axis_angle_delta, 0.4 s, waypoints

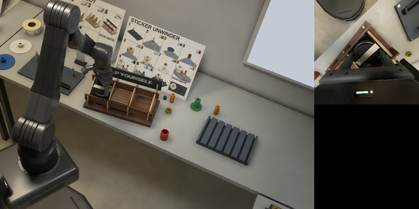R 481 202 107, -1 1 -100, 10 100 1, 77. Base. Camera -208 -877 1507, 46 46 -76, 79 -60 11

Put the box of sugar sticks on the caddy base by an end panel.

position: -0.5 0.3 3.6; rotation: -0.64 -0.77 0.02 0.7
base: 0.0 0.0 0.0
